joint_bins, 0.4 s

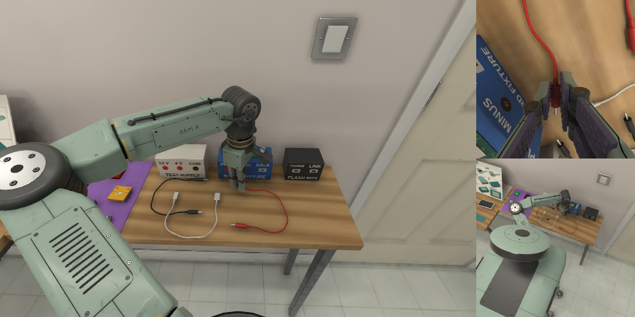R joints -58 104 85 114 -105 -89 -118, 670 -5 50, 0 0 -100, -88 48 0, 10. Torso joints 583. Base. Head 0 41. Camera 240 0 520, 75 0 -66, 0 -100 0

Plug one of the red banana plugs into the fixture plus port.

122 125 123 129 129 123 180 0 127 128 128 128 128 128
